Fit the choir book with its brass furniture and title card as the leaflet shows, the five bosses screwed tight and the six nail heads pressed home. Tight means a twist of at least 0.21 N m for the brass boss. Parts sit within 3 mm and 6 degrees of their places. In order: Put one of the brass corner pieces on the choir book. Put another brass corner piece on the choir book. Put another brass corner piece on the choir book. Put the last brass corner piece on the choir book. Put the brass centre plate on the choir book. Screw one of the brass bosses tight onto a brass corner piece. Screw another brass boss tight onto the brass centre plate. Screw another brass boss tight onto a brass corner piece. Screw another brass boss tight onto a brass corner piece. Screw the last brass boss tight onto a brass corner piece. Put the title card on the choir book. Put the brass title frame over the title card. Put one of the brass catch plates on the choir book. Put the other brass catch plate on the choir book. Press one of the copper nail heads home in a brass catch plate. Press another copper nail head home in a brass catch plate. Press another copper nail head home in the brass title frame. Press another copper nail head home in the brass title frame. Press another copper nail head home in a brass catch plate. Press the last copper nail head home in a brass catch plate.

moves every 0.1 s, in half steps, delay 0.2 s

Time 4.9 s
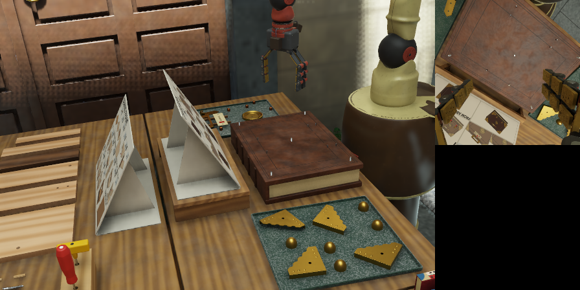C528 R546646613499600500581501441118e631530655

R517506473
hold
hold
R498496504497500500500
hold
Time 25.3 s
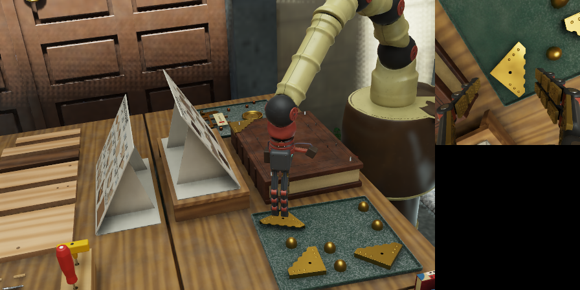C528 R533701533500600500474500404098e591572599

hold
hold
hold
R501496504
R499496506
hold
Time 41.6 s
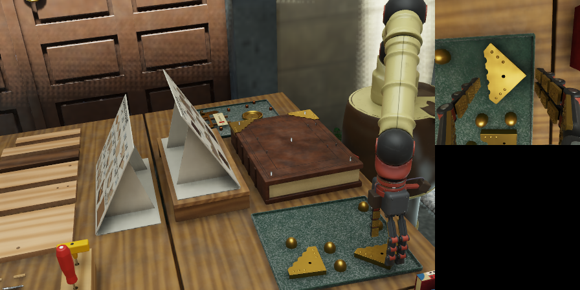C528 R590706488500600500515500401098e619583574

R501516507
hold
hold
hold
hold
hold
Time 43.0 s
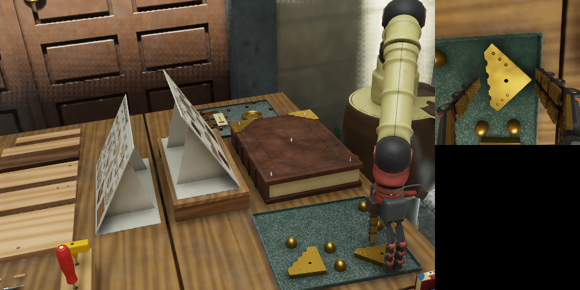C528 R590711489500600500515500401098e618584574

hold
hold
hold
hold
hold
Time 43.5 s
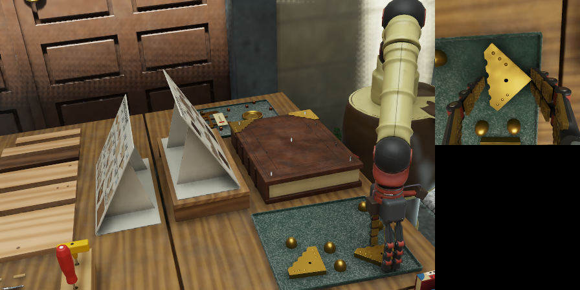C528 R590710489500600500515500401075e618584574

hold
R501496504500500500493
R501496504500500500504
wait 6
R501472502
R501444502
R500414500
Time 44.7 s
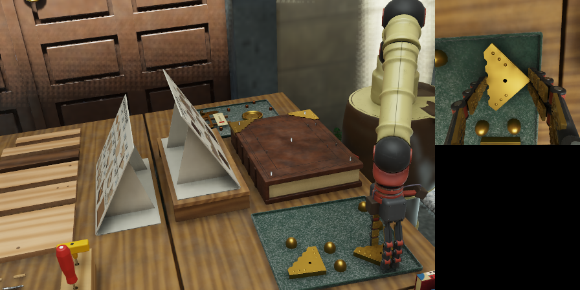C528 R590710489500600500515500401075e618583574

R498402504
R498394504500506500500
R496400511500512500500
R481420531500516500500
R462442552500520500500
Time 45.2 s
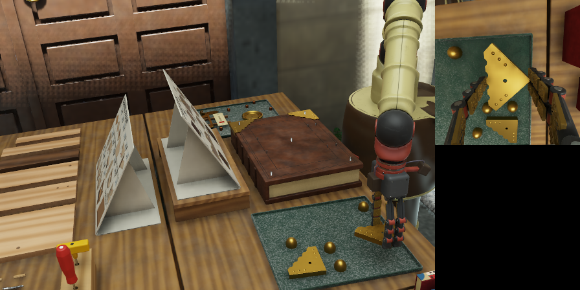C528 R589687489500600499511499401075e620572581

R444470571502522499500
R438488579502522499500
R436500580502522499500
R438498579501522502500
R436496580501520502500
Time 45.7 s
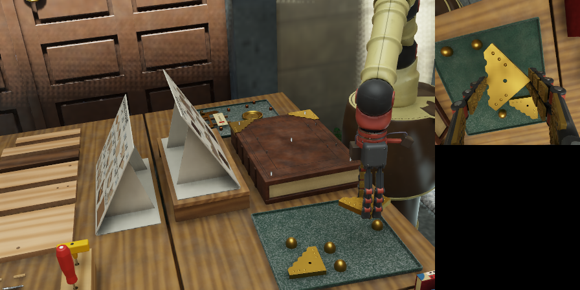C528 R576680506500600499492499400075e615562592

R436496580501520502500
R436498580500522500500
R437498577501522502500
R437496577501520502500
R436494580501520502500
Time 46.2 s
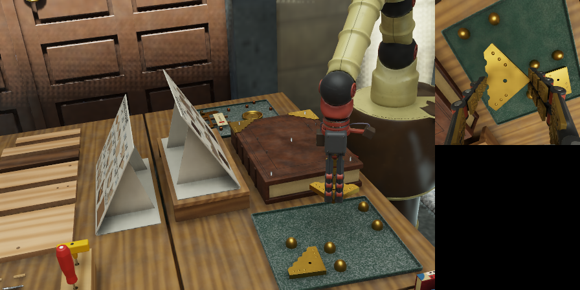C528 R561680523500600499475499403075e609557602

R438494582500522500500
R438496582500522500500
R438496579501522502500
R435496576501520502500
R437496575503516500500
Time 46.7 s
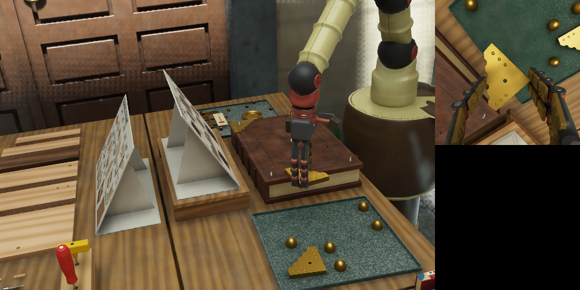C528 R545681543500600499458499409075e603554612

R440500575502510499500
R446508570
R457518561
R474530541
R490538519
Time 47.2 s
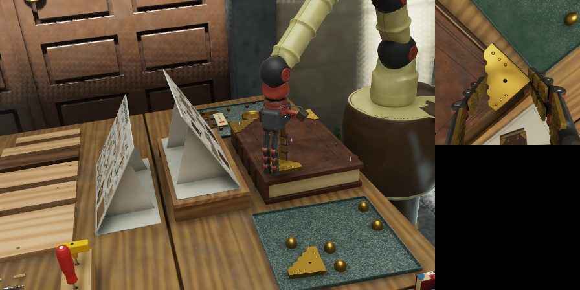C528 R529682561501600500449500414075e595555619

R501528504
R503508500500500503500
R503494503
hold
hold
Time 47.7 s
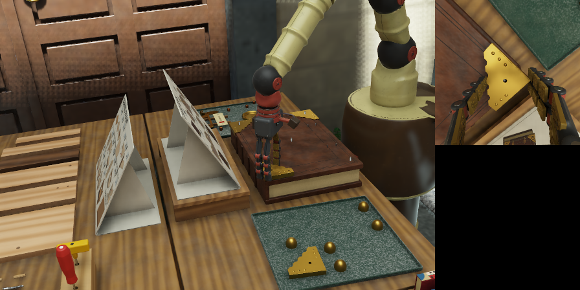C528 R527689565499600500449500414075e594557619

hold
hold
R500498500
hold
hold
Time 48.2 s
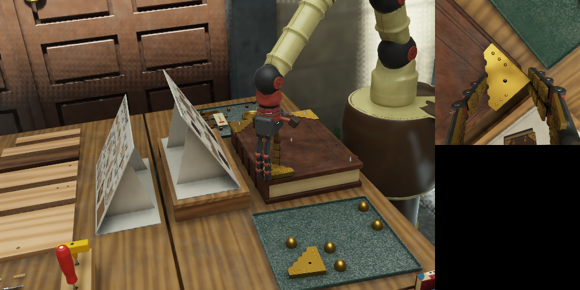C528 R527689565500600500449500414075e593557619

hold
R499498506
R499502506
R499502506
hold
hold
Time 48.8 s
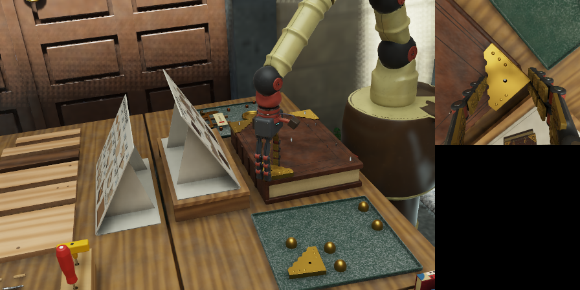C528 R527690565500600500449500414075e593558618

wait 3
R503494503
hold
hold
R501496504
hold
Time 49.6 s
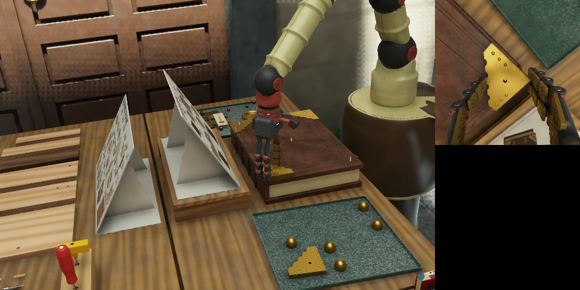C528 R527690565499600500449500414075e593557619

hold
R501498502
R501502502
R501504502
R501504504
R501504504
R501506504
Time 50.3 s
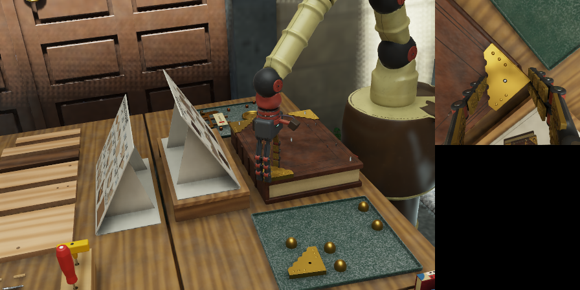C528 R527691565499600500449500414075e593558618

R501504504
R501502504
hold
hold
R501502504500500500523
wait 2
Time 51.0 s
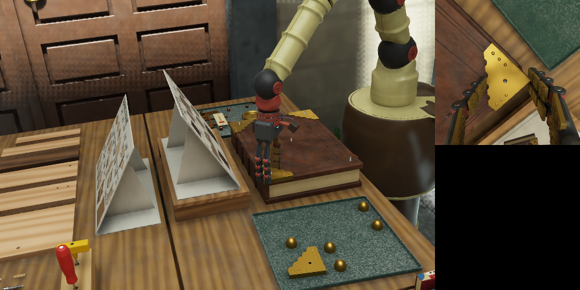C528 R527692565500600500449500414075e592559618

hold
hold
hold
hold
hold
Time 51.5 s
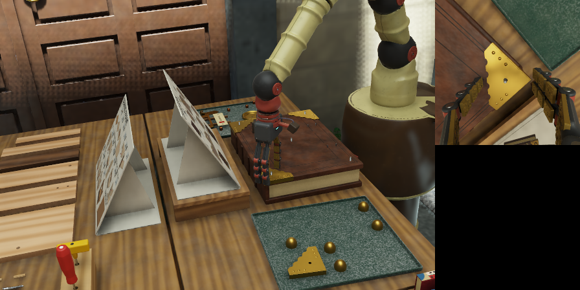C528 R526693565500600500449500414098e592559618

hold
hold
R500478503
R501458502
R504440489498494501500
R509440472500486500500
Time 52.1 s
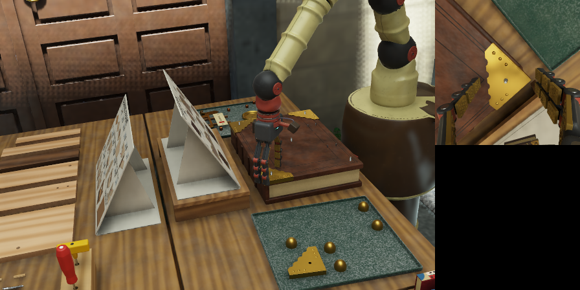C528 R526690565500600500449500414098e593557619

R512454449500474500500
R516476431500466500500
R518492424500462500500
R519494422500460500500
R522496425499460498500
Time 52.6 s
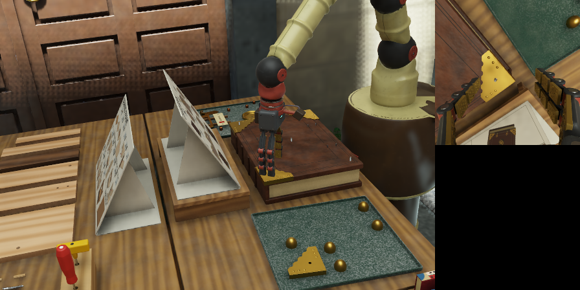C528 R529681554499600500466500406098e596557614

R523498427499460498500
R520498427498460501500
R519498425498460501500
R518498424497460500500
R518498424499460498500
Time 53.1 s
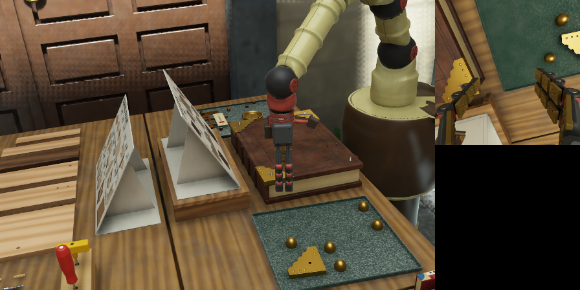C528 R534681532499600500505500400098e596563603

R518500424500460500500
R518506426498462501500
R518512426497462500500
R517520429497460500500
R516528431498460501500
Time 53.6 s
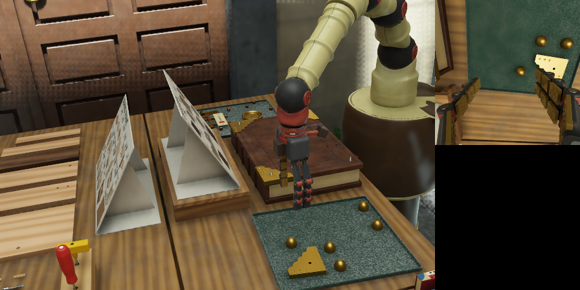C528 R538682513500600500536501407098e596574591

R514536435498460501500
R515538436497460500500
R516540438497462500500
R515536442498466501500
R512532449498472501500
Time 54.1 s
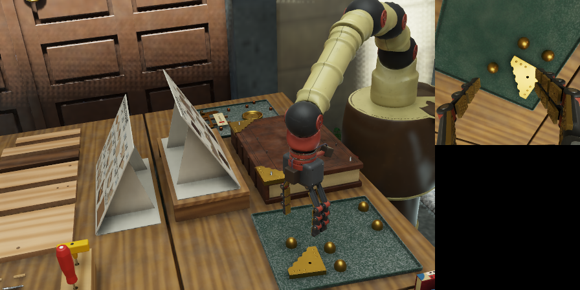C528 R542691495500600500566500425098e596589579

R510524458498484501500
R510516468
R506506482
R503498497497500500500
hold
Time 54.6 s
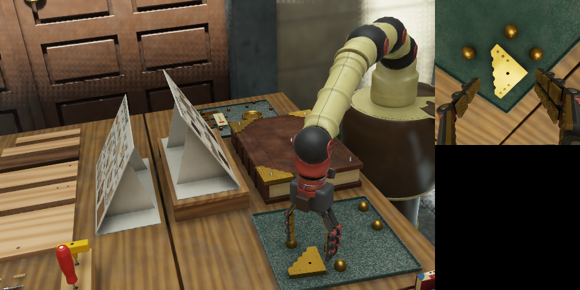C528 R544699483500600500578501437098e596603572

hold
R501498504500500500500
hold
hold
R501510504
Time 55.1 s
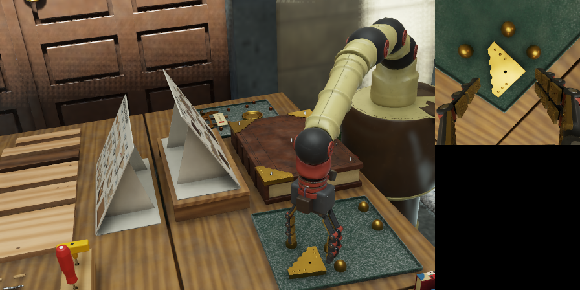C528 R544699483500600500578500437098e596603572

R501526504
R502538506
R501536504
R502534506
R503532507
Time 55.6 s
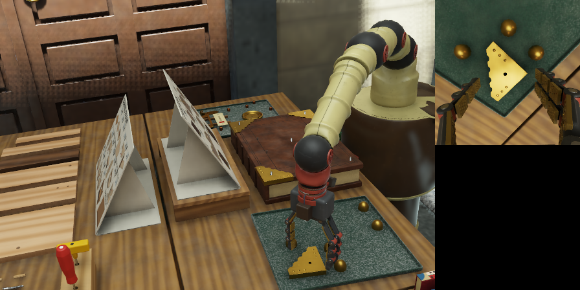C528 R544706483500600500578500437098e595606571

R502518506
hold
hold
hold
hold
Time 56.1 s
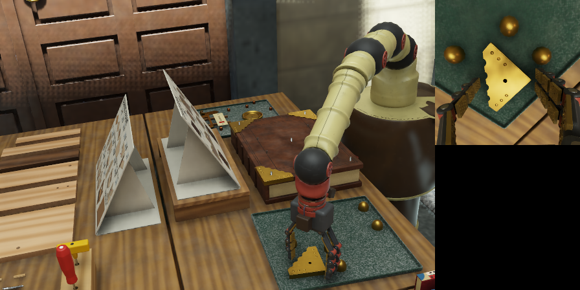C528 R544711483500600500578500437098e595608571

R504494505500500500492
R505492506500500500471
hold
hold
hold
hold
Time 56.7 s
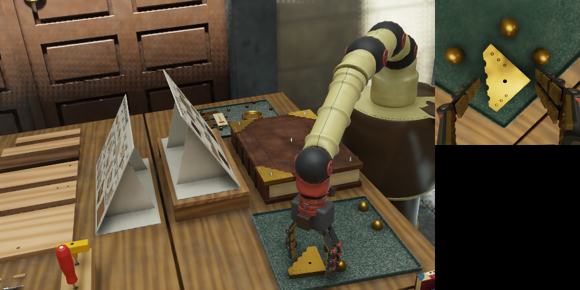C528 R544710483500600500578500437092e595608571

hold
hold
hold
R501496504500500500493
R501496504500500500504
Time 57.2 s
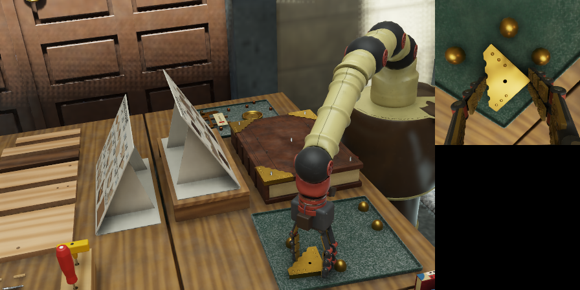C528 R544711483500600500578500437075e595608571

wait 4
R504472505
R504444505
R503412503
R503400507
R502396509
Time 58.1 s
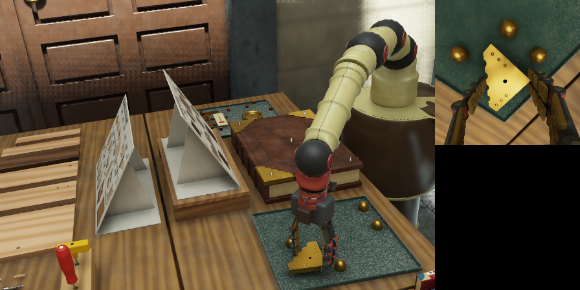C528 R545699483500600500578500437075e596602572

R504400512500500500500
R515418534500498500500
R530438558500496500500
R540466584
R542484592500496500500
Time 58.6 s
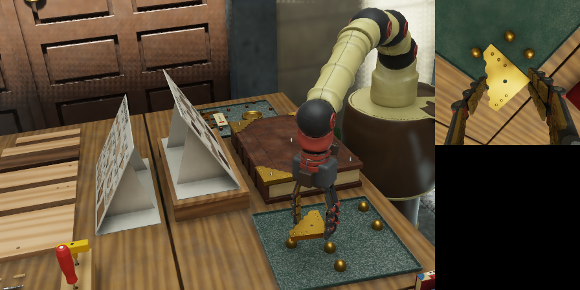C528 R547681489500600499579500438075e600584579

R543498594502496499500
R543498591
R546498591502496499500
R549496592
R549494592503496500500
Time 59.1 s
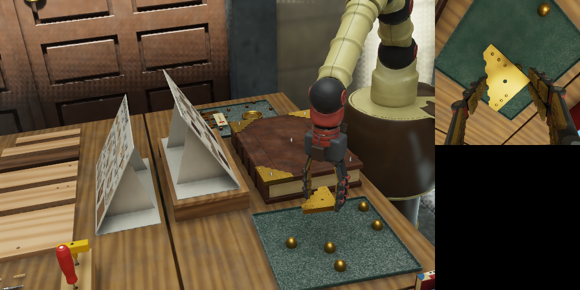C528 R559680515500600499581499441075e607563595

R546494591503496500500
R546498591502496499500
R546498591502496499500
R544498593
R543498591502496499500
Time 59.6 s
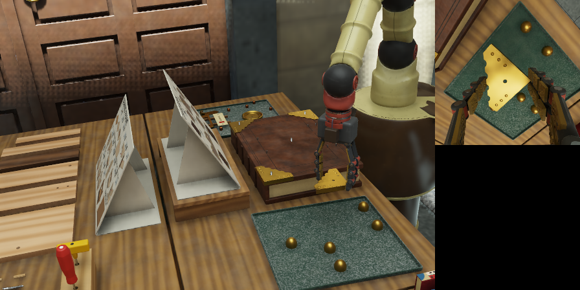C528 R570680535499600499583500444075e616551610

R540500591502496499500
R540500591502496499500
R542500590
R545498590502498499500
R546496591502498499500
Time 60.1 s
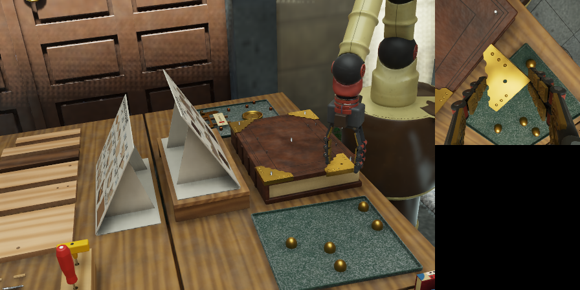C528 R582681560500600499584500446075e624542625

R545498590
R539510579
R532522564
R519536539
R505538516
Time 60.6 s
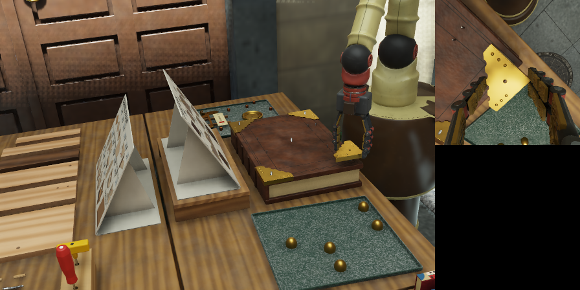C528 R591685579500600499585499447075e631538637

R501526504
hold
hold
hold
hold
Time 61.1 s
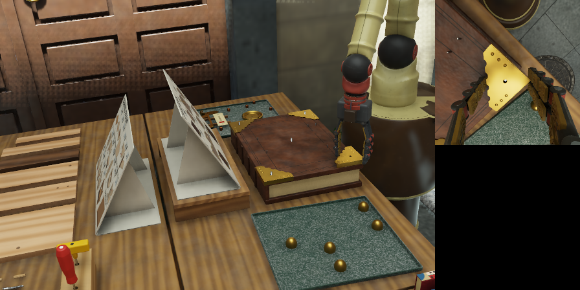C528 R592690580500600500585500447075e629539635

R500498503
R500500503
R501502502
R503502500
R503504500
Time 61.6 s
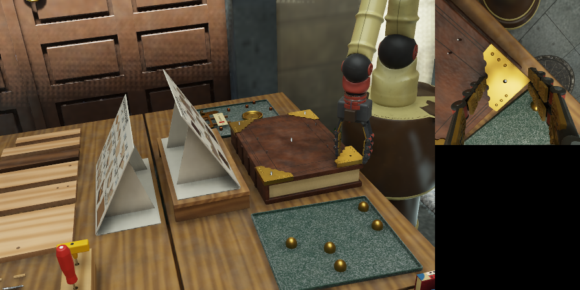C528 R592691580500600500585500447075e629540635

R503504503500498500500
R500504503
R500504503
R500502503
R501500504
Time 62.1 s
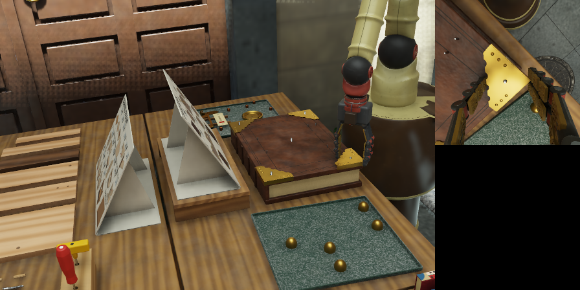C528 R592692579500600500585500448075e628541633

hold
hold
R501502504500500500523
hold
hold
hold
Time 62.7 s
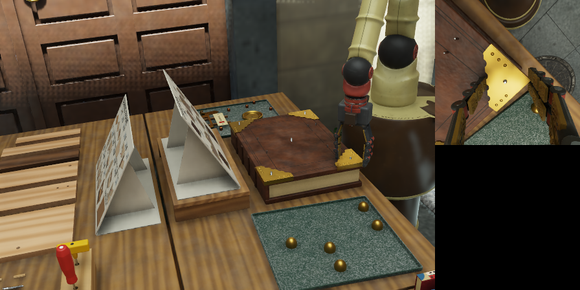C528 R592692579499600500585501448075e628541633

hold
hold
hold
hold
hold
hold
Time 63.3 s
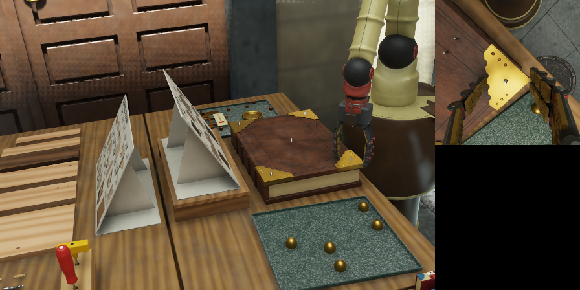C528 R592693580500600500585500448087e628541633

R501496502
hold
R501496502
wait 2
R501470502
R499442506
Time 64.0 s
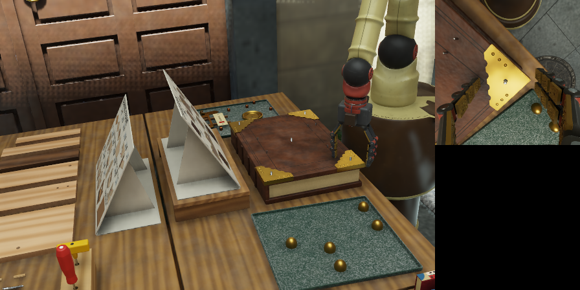C528 R592693579500600500585500448098e628541633

R487426529498504501500
R473434558500506500505
R456456582500512500500
R447480597502516499509
R445496604502518499500
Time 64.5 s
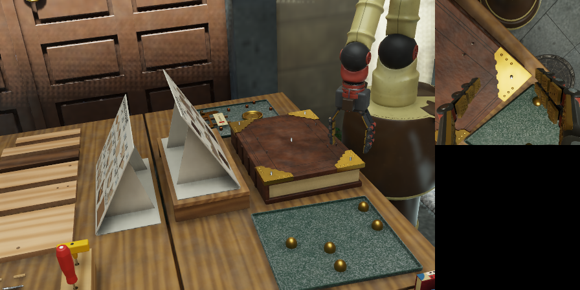C528 R588680587500600499584500445098e634535646

R448500604503518500508
R451500604501520502500
R454500605504520502500
R451498607504520502500
R449500608504518502500
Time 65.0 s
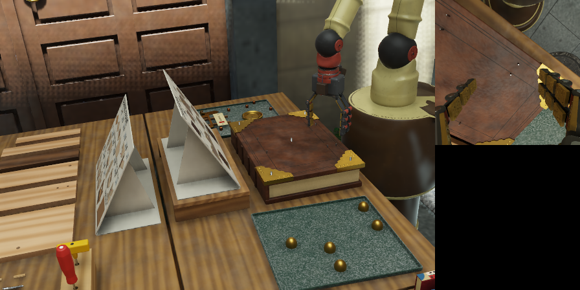C528 R575679612501600498574498433109e634534654

R448500607501518502500
R446500605503518500500
R446498605504520502500
R447498603504520502500
R448498601504518502500
